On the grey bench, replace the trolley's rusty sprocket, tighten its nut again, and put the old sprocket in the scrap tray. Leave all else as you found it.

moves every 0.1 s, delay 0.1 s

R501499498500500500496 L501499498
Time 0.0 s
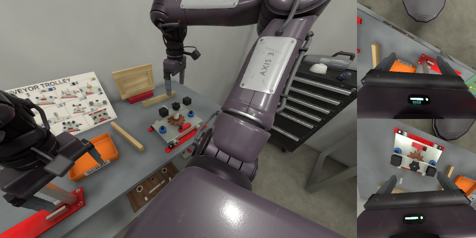C543 R500568380500600500455500411110e554499327 L441582283500600500455500411110e427502208

R501501499500503500500e497499500
R500505499500507500490e496497499
R500508499500511500500e497497499 L500500499
R500510500500515500493e498499500
R500512500500517500500e499502503
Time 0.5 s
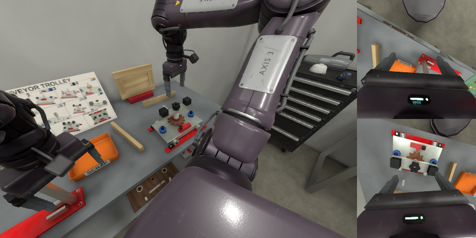C543 R500572380500600500443500418094e553498326 L441582283500600500455500411110e427502209

R500512500500517500494
R501512501501517500500
R501512501501517500493e501507507
R500512501500517500500e500505506
R500513500500517500494e501507508
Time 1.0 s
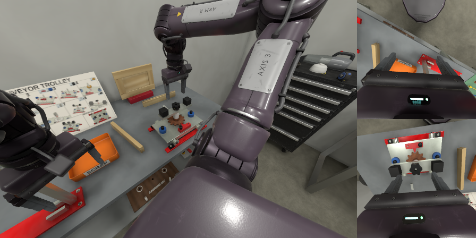C543 R499579381500600500419500441080e554501329 L441582283500600500455500411110e427502209

R500513500500517500500e501506507
R501512500500517500493e498502503
R501512501500517500500e498502503
R501511501501517500497
R500509500501514500500
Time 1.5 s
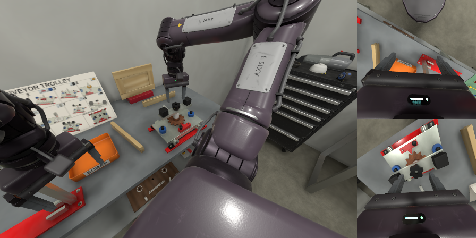C543 R499586382501600500404501471064e554503331 L441582283500600500455500411110e427502209

R500507500500511501500
R500504499500507501500
hold
hold
hold
hold
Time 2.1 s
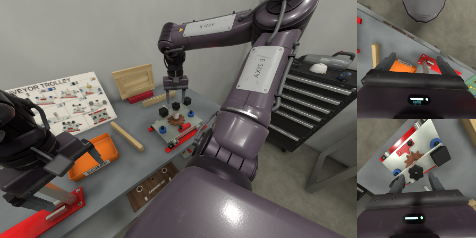C543 R499589383500600500401500486064e556506334 L440582283500600500455500411110e427502208

hold
R502499498
R502498497
hold
R500499498
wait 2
R501502499
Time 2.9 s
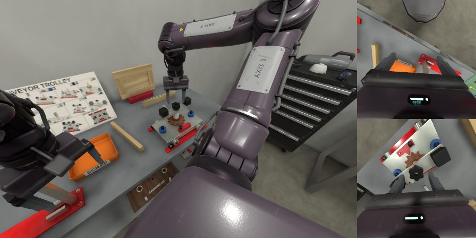C543 R499589382500600500401500485064e556506334 L440582283500600500455500411110e427502209

R501505498
R500508498
R500510498
R500511497
R500510497
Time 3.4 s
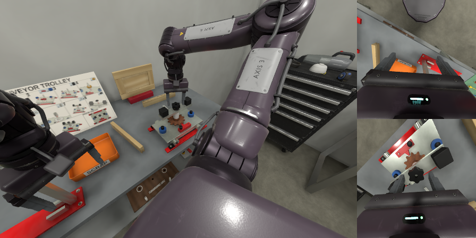C543 R499593382500600500401500485064e557508335 L441582283500600500455500411110e427502209

R500507498
R501505498
hold
hold
R501498499500500500460
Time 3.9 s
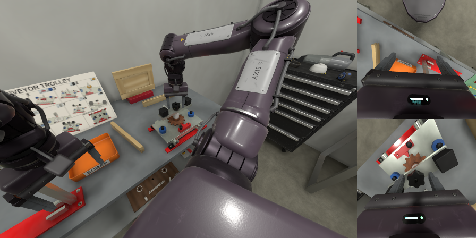C543 R499597382500600500401500485064e557510336 L441582283500600500455500411110e427502208

R500499499500500500460
R500499498500500500460
hold
hold
R501499499500500500460
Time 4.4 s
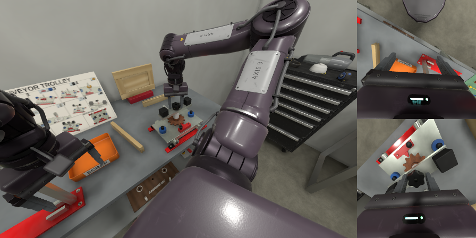C543 R499597382500600500401500485048e557510336 L440582283500600500455500411110e427502208

R500499499500500500460
hold
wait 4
R500499499500496500500
R500499499500491500500
R500499499500486500500e495494498
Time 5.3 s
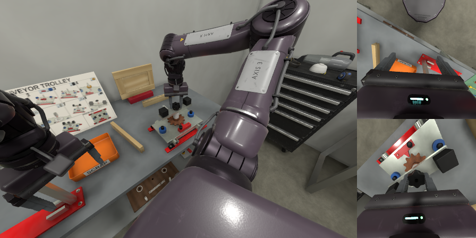C543 R499597382500600500401500483040e557509336 L440582283500600500455500411110e427502209

R500499499500481500500
R500499498500476500500
R500499498500472500500
R500499498500467500500
R499499498500463500500
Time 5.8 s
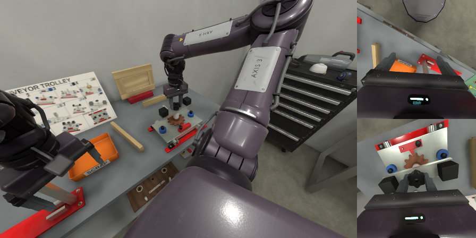C543 R500597382500600500415500447040e555506334 L440582283500600500455500411110e427502209

R499499498500461500500e497498500
R499499498500461500500
R499499497500461500500e500502502
R499499497500461500500
R499499497500461500500
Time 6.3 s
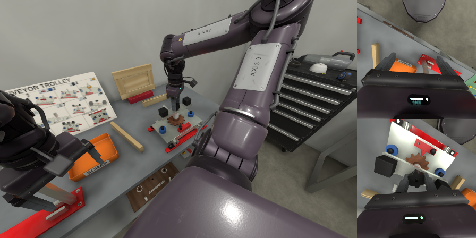C543 R500597382500600500473500404040e554505333 L440582283500600500455500411110e427502208

R499499497500461500500e500502503
R499500497500461500500
R500500497500462500500e499501502
R499500497500470500500e502505504
R499500496500478500500
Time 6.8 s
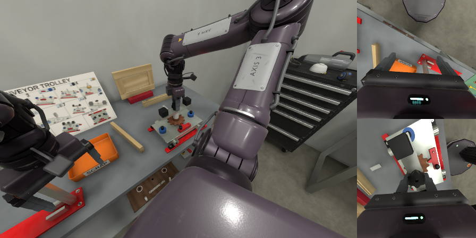C543 R499597382500600500545500411040e554504333 L440582283500600500455500411110e426502208

R499500496500488500500
hold
hold
R499500496500489500500
R499500496500476500500
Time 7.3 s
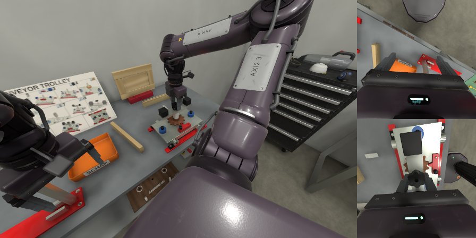C543 R499597382500600500562500421040e554505333 L440582283500600500455500411110e426502208

R499500496500464500500e500502502
R499500496500454500500e502506505
R499499496500450500500e500502503
R499499496500449500500e499501502
R500499496500449500500e498500501
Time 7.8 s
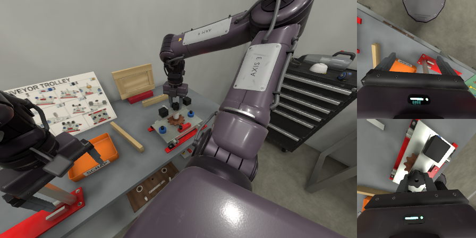C543 R499597382500600500598500482040e554504333 L440582283500600500455500411110e426502208

R500499496499449500500e499501502
R500499496499449500500e498500502
R500498496499449500500e499502503
R501498497499449500500e498500501
R501498497499449500500e498501502
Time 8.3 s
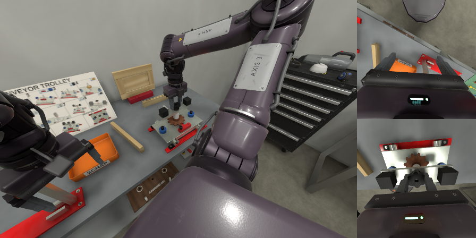C543 R499597382500600500570500572040e554505333 L440582283500600500455500411110e427502208

R501499497500449500500
R501499497500449500500e498501502
R502499497500449500500e498501503
R502499498500451500500e498502503
R502499498500461500500e497502503
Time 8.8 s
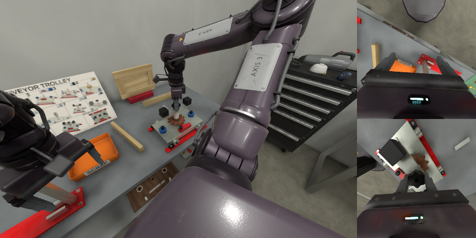C543 R499597382500600500478500598040e554504333 L441582283500600500455500411110e427502208

R501499498500472500500
R501499499500485499500
hold
hold
R502499499500500500518
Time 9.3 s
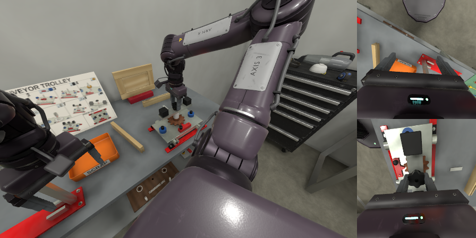C543 R499597382500600500438500578040e554504333 L441582283500600500455500411110e427502209

hold
hold
hold
hold
R500499498
R500498498500502499500
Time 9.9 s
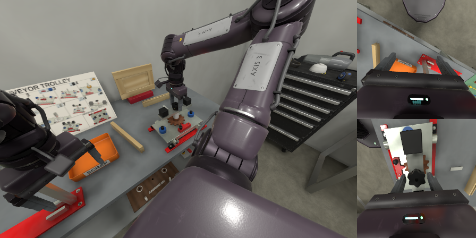C543 R499597382500600500438500578058e554504332 L441582283500600500455500411110e427502209

R500498498500515500500
R500499498500530500500
R501499499500541500500
R501499499500547500500
R500499499501550500500
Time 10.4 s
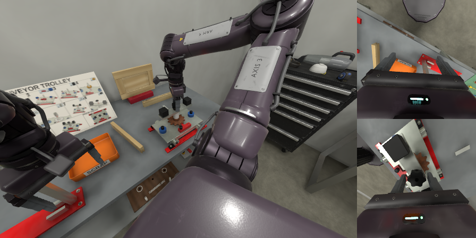C543 R499597382500600499484501599058e555506334 L441582283500600500455500411110e427502209

R500499498501551500500e500504504
R501499498500550500500e498500502
R501499498500550500500e497499501
R500499498500550500500e498501502
R501499498500550500500e497499501
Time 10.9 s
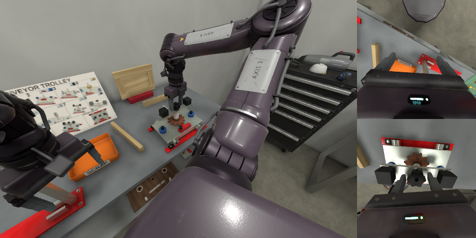C543 R499597382500600500566500576058e557509336 L440582283500600500455500411110e427502209

R500499499500550500500e498500501
R500499499500551500500e497499501
R500499498500551500500
R501499498500550500500e498501501
R501500499500550500500
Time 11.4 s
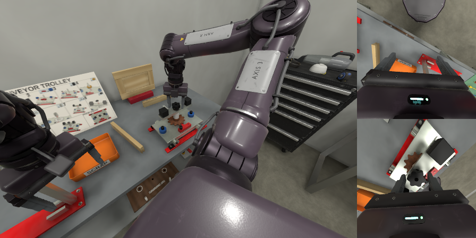C543 R499597382499600499598501478058e557509336 L441582283500600500455500411110e427502209

R501499499501550499500e496498501
R500499499500550500500e497498501
R501499498500551500500e497497500
R501499498500551500500
R501499498500550500500e497499501
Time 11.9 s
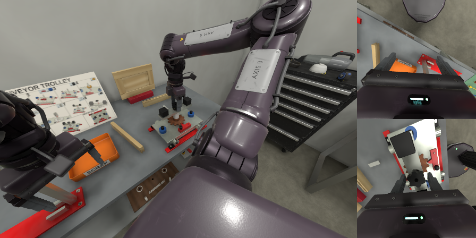C543 R500597382500600500536500407058e557509336 L440582283500600500455500411110e427502208

R500499499500550500500
R500499499500550500500e497501502
R500500498500550500500e498500501
R501499498500551500500e497499501
R500499498500550500500e498500501
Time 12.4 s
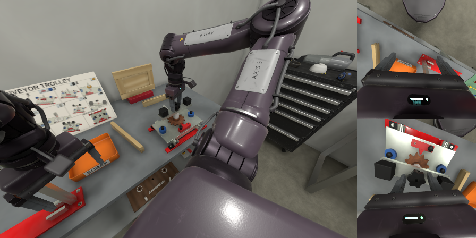C543 R500597382500600500443500418058e557509336 L441582283500600500455500411110e427502208

R501499498500549500500
R501499499500544500500e498500502
R500498499500536500500
R500498498500521500500
hold
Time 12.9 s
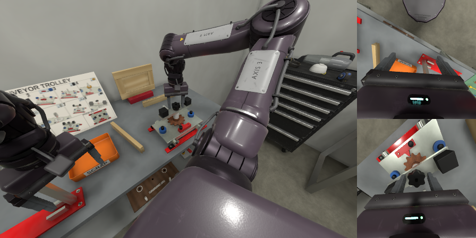C543 R499597382500600500401500483058e557509336 L440582283500600500455500411110e427502209

hold
R501499498501499500460
R501499498501500500460
R501499498500500500460
hold
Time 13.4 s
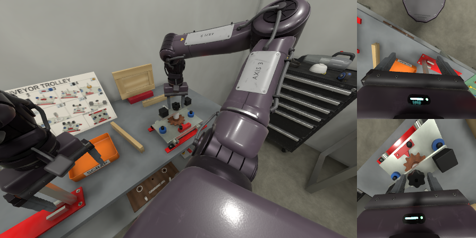C543 R499597382500600501401500486058e557510336 L441582283500600500455500411110e427502209

R500499499
R500499499500500500460
R500499499500500500490
R500499499500500500490
R500499499500500500490
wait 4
R500499499500489500500e495495498
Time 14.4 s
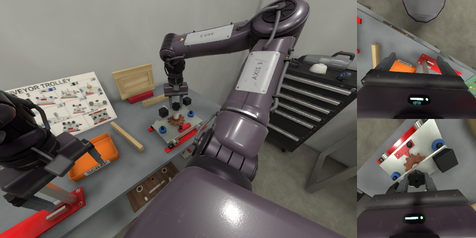C543 R499597382500600500401500485040e557510337 L440582283500600500455500411110e427502209

R500499499500476500500
R500499499500463500500
R500499499500452500500
R500499499500448500500
R500499499500448500500e495495498
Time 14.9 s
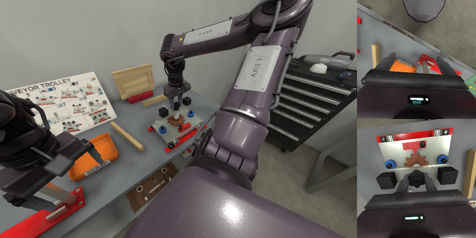C543 R500597382500600500429500429040e555506334 L440582283500600500455500411110e427502209

R500499498500448500500e499500501
R500499498500447500500e498500501
R499499498500447500500e500502503
R499499498500448500500
R500499498500448500500e499501502
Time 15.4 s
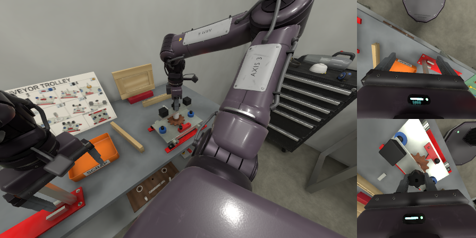C543 R500597382500600500522500402040e554505333 L440582283500600500455500411110e427502208

R500499498500447500500
R500499498500447500500e499501501
R500499497500448500500e500503503
R500499497500448500500e500503503
R500499497500448500500
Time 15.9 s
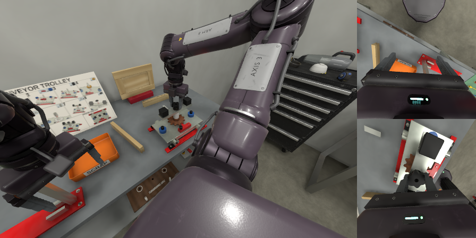C543 R499597383500600500594500467040e554505333 L440582283500600500455500411110e427502208

R500499497500448500500e498500502
R500499497500448500500e498501503
R500499497500448500500e498501502
R501499497500448500500e499503503
R501499497500448500500e498501502
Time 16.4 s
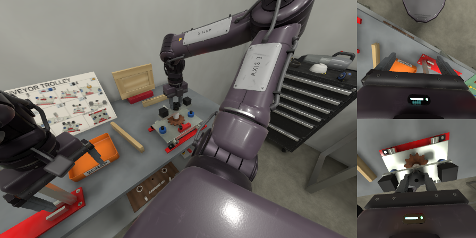C543 R499597382500600500579500562040e554504333 L440582283500600500455500411110e427502208

R501499497500448500500e498501502
R501499497500448500500e497500502
R501499497500448500500e498503503
R501499498500448500500e497500502
R501499498500450500500e497501503
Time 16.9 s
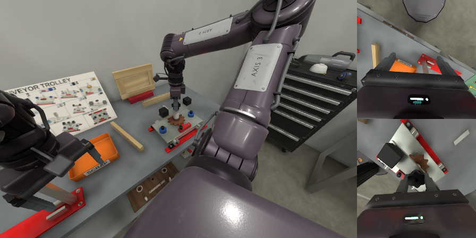C543 R499596382500600500490500599040e555504333 L441582283500600500455500411110e427502208

R501499498500459499500e498501503
R501499498500471500500
R501499498500485500500
R501499498500495499500
hold
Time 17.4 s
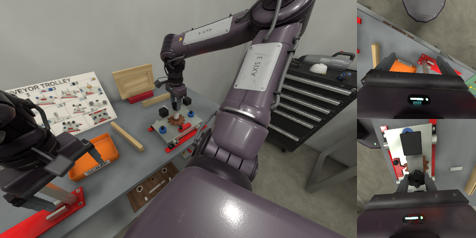C543 R499597382500600500438500579040e554504333 L441582283500600500455500411110e427502208

hold
R501499498500500500518
hold
hold
hold
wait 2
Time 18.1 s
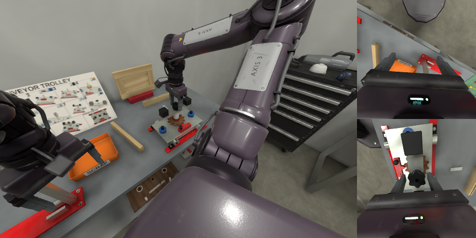C543 R499597382500600500438500578058e554504333 L441582283500600500455500411110e427502209

R500498499500508500500
R501499499500523500500
R501499499500536500500
R500499499500545500500
R500499499500549500500
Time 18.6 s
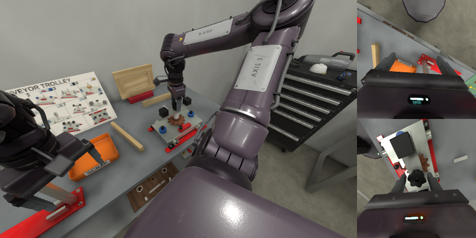C543 R499597382500600499466501594058e555506334 L441582283500600500455500411110e427502209

R501499499500550500500e500504504
R501500499500550500500
R501499498501550499500e497499501
R500499498500551500500e496498500
R500499498500551500500e496498500
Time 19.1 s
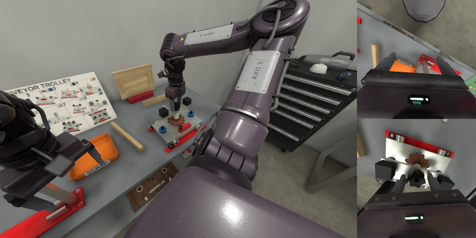C543 R499597382500600500558500582058e557509336 L440582283500600500455500411110e427502208

R501499499500550500500
R501499498500550500500e498500502
R500499498500550500500
R501499498501550500500e497499500
R501499499500550500500e497499500
